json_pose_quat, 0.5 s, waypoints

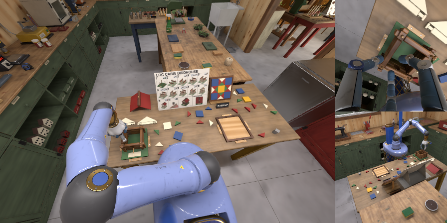R 311 372 142, -1 3 -100, 2 -100 -3, 40, tips 0 -28 147, 24 14 146, -24 14 146. Base. Head -8 55. Camera 11 141 769, 57 -8 -82, -14 -99 0
{"arm": {"position": [0.311, 0.372, 0.142], "rotation": [0.015, -1.000, -0.010, 0.004], "gripper": 0.040, "thumb": [0.000, -0.028, 0.147], "index": [0.024, 0.014, 0.146], "middle": [-0.024, 0.014, 0.146]}, "base": [0.000, 0.000, 0.000], "head": [-0.140, 0.961]}

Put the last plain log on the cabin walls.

{"arm": {"position": [0.311, 0.372, 0.160], "rotation": [0.014, -1.000, -0.010, 0.005], "thumb": [0.000, -0.029, 0.147], "index": [0.024, 0.015, 0.146]}, "head": [-0.141, 0.960]}
